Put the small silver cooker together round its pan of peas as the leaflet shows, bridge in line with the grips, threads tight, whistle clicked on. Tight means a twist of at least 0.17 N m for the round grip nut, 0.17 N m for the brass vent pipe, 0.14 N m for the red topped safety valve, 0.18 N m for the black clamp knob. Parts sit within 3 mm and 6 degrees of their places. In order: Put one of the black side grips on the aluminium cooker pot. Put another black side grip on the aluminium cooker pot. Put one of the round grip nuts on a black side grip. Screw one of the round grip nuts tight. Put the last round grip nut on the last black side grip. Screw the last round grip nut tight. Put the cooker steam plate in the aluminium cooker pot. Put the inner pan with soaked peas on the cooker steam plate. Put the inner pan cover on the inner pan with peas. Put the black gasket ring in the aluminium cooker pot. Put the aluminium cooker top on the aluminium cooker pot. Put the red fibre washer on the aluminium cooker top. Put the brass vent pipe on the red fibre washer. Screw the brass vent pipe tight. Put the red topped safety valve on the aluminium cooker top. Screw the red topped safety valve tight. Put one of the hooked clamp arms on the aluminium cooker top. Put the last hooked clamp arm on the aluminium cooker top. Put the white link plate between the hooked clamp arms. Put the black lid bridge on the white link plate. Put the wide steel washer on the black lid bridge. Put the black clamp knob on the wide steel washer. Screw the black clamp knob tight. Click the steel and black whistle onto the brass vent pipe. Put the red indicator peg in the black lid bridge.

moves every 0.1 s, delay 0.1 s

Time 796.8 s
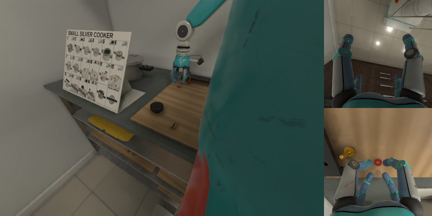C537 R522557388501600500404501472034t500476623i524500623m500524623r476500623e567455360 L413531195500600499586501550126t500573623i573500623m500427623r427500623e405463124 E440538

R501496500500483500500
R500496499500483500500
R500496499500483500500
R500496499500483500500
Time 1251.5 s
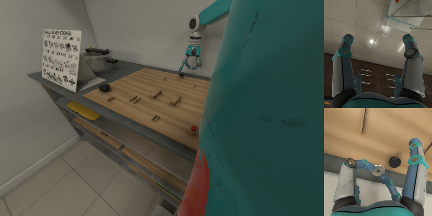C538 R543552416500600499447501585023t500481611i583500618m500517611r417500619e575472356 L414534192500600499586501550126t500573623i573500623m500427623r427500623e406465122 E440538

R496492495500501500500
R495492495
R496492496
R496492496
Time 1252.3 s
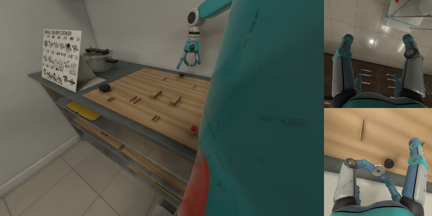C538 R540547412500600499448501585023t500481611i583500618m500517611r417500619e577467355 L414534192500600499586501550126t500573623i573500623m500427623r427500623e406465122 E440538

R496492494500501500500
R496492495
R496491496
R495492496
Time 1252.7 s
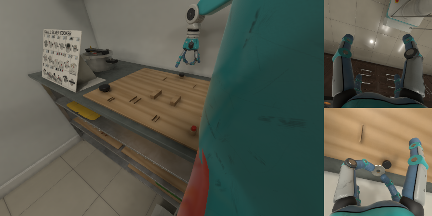C538 R538544410500600499448501586023t500481611i583500618m500517611r417500619e577464355 L414534192500600499586501550126t500573623i573500623m500427623r427500623e406465122 E440538

R495492496
R496491495
R496491495500501500500
R496492495
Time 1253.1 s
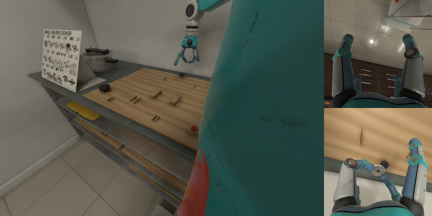C538 R536541408500600499448501586023t500481611i583500618m500517611r417500619e578461355 L414534192500600499586501550126t500573623i573500623m500427623r427500623e406465122 E440538

R495492496
R495491496
R496492496
R496492497
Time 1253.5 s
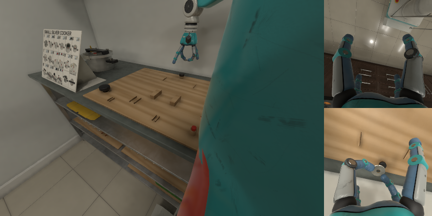C538 R533538406500600499449501586023t500481611i583500618m500517611r417500619e578459354 L414534192500600499586501550126t500573623i573500623m500427623r427500623e406465122 E440538

R496493496
R496494496
R495494495500501500500
R494494495
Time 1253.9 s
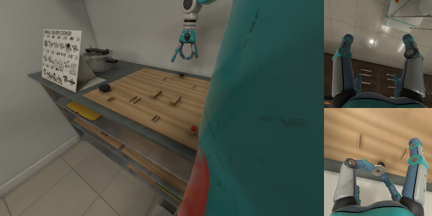C538 R531536405500600499449501586023t500481611i583500618m500517611r417500619e578458354 L414534192500600499586501550126t500573623i573500623m500427623r427500623e406465122 E440538

R494494494
R495494494
R496494494
R495494494
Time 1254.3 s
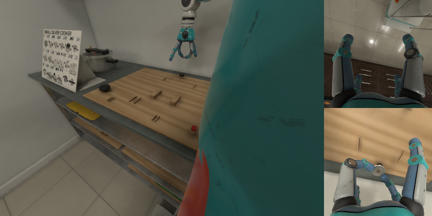C538 R529534403500600499450501586023t500481611i583500618m500517611r417500619e578456354 L414534192500600499586501550126t500573623i573500623m500427623r427500623e406465122 E440538

R495494494
R495495494
R495495494
R495494494500501501500
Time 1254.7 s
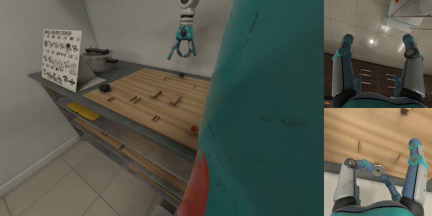C538 R526532400500600499450501586023t500481611i583500618m500517611r417500619e578455354 L414534192500600499586501550126t500573623i573500623m500427623r427500623e406465122 E440538

R495494493
R495495494
R494495494
R494495494
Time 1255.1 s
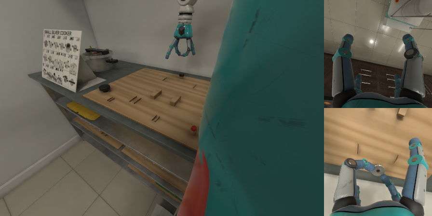C538 R524530398499600499451500587023t500481611i583500618m500517611r417500619e578454353 L414534192500600499586501550126t500573623i573500623m500427623r427500623e406465122 E440538

R494494494
R493494494
R493494494
R494494495
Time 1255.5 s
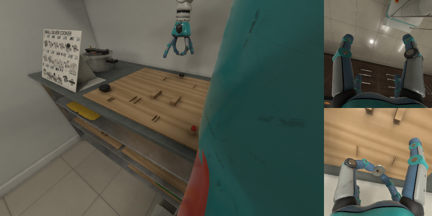C538 R521528395499600499451500587023t500481611i583500618m500517611r417500619e577454353 L414534192500600499586501550126t500573623i573500623m500427623r427500623e406465122 E440538

R495494495
R495495495
R496496496500501500500
R497496496
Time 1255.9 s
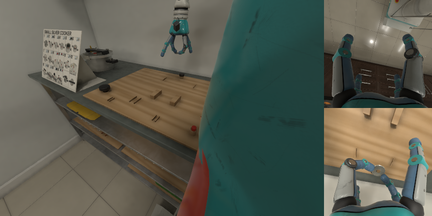C538 R518527393499600499451500587023t500481611i583500618m500517611r417500619e577454353 L414534192500600499586501550126t500573623i573500623m500427623r427500623e406465122 E440538

R498497496
R499497497
R499497498
hold
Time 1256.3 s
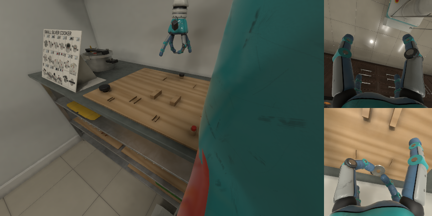C538 R517526391499600499451501587023t500481611i583500618m500517611r417500619e577454354 L414534192500600499586501550126t500573623i573500623m500427623r427500623e406465122 E440538

hold
hold
hold
hold
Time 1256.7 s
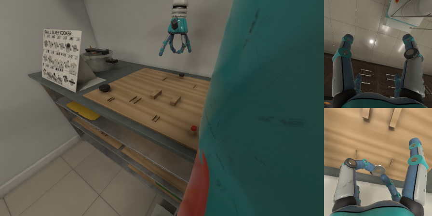C538 R517526391499600499451501587023t500481611i583500618m500517611r417500619e577454354 L414534192500600499586501550126t500573623i573500623m500427623r427500623e406465122 E440538

B501500500
hold
L500499500 B502500500
hold
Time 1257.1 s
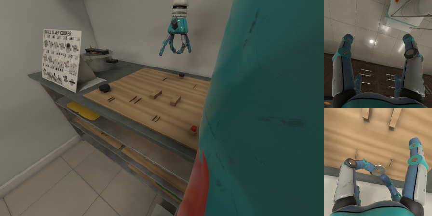C538 R517526391499600499451501587023t500481611i583500618m500517611r417500619e577454354 L414534192500600499586501550126t500573623i573500623m500427623r427500623e406465122 E440538

B502500500
B503500500
B504500500
B504500500
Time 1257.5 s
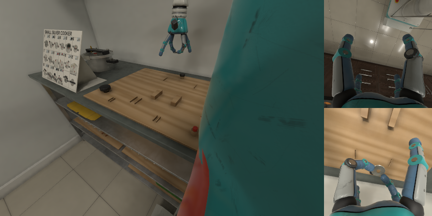C538 R517526391499600499451501587023t500481611i583500618m500517611r417500619e576454354 L414534193499600499586501550126t500573623i573500623m500427623r427500623e406465122 E440538

B504500500
B505500499
B505500499
B505500499
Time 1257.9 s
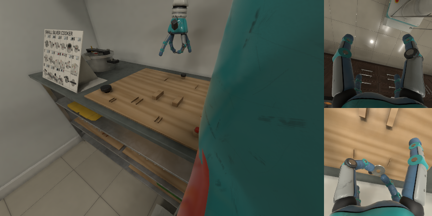C537 R518527393499600499452501588023t500481611i583500618m500517611r417500619e577454355 L413535196499600499587501549126t500573623i573500623m500427623r427500623e404466126 E440538

B506500499
B506500499
B507500499
B507500499
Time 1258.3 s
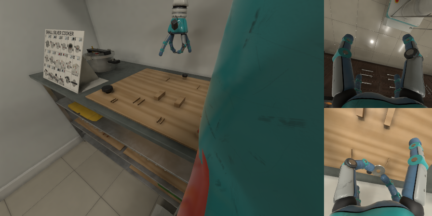C538 R515528393499600499451501587023t500481611i583500618m500517611r417500619e575455355 L413536193500600499586501551126t500573623i573500623m500427623r427500623e405467123 E440538

B507500498
B508500498
B508500498
B509500498
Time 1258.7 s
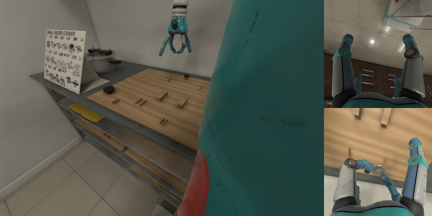C538 R517527390499600499452501588023t500481611i583500618m500517611r417500619e576455351 L413536192499600499587501550126t500573623i573500623m500427623r427500623e404467122 E440538

B509500498
B509500498
B510500498
B510500498
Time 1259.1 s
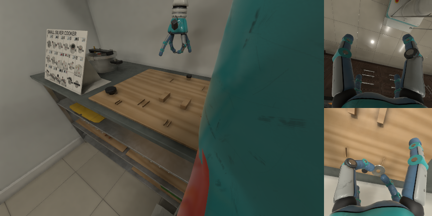C538 R518527391499600499452501588023t500481611i583500618m500517611r417500619e577454353 L413535193500600499587501549126t500573623i573500623m500427623r427500623e405466123 E440538

B510500498
B511500498
B511500498
B511500498
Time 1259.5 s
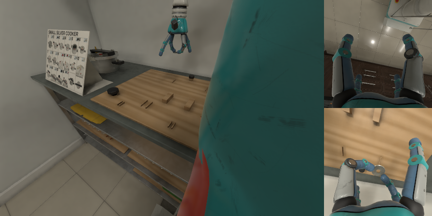C538 R517529390499600499451501587023t500481611i583500618m500517611r417500619e576457352 L414538191499600499586501550126t500573623i573500623m500427623r427500623e405469121 E440538

B512500498
B512500498
B512500498
B513499498
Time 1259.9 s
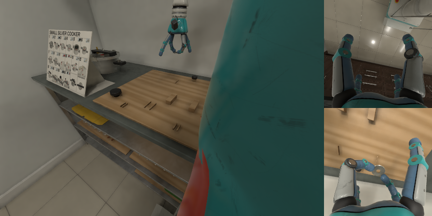C538 R513527393499600499451501587023t500481611i583500618m500517611r417500619e573455355 L410536194500600499587501550126t500573623i573500623m500427623r427500623e402466124 E440538

B513499498
B513499499
B514499500
B514499500
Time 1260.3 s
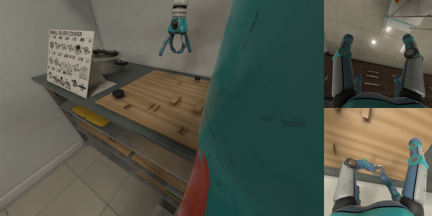C538 R516527391499600499450501587023t500481611i583500618m500517611r417500619e576454354 L416535191500600499586501551126t500573623i573500623m500427623r427500623e409466121 E440538

B514499499
B514499499
B515499500
B515499501
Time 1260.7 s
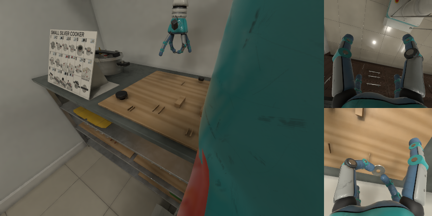C538 R518526391500600499452501588023t500481611i583500618m500517611r417500619e578453352 L414534192500600499587501550126t500573623i573500623m500427623r427500623e406465122 E440538

B515499501
B515499501
B515499500
B516499500
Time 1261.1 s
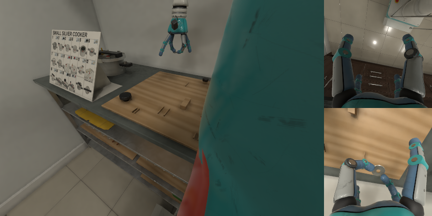C537 R514528396499600499452501588023t500481611i583500618m500517611r417500619e574456357 L409537198500600499587501549126t500573623i573500623m500427623r427500623e401467128 E440538

B516499501
B516499501
B516499501
B517499500
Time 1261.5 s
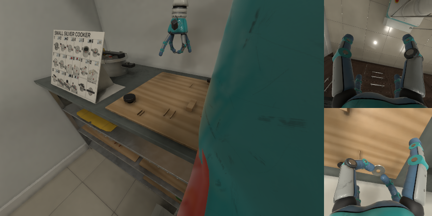C538 R519531394499600499450501587023t500481611i583500618m500517611r417500619e579459357 L419540194500600499586501551126t500573623i573500623m500427623r427500623e411471124 E440538

B517499500
B517499501
B517499501
B517499501
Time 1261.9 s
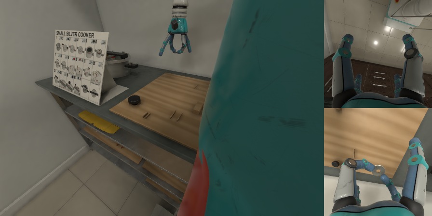C538 R516526391499600499452501587023t500481611i583500618m500517611r417500619e576454353 L413535193500600499587501550126t500573623i573500623m500427623r427500623e404466122 E440538

B517499500
B517499500
B517499501
B517499501
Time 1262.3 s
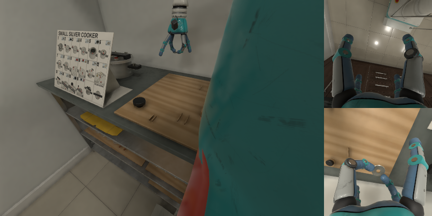C538 R515527391500600499451501587023t500481611i583500618m500517611r417500619e576454354 L414535192500600499586501551126t500573623i573500623m500427623r427500623e407466121 E440538

B518499501
B518499502
B518499503
B518499503
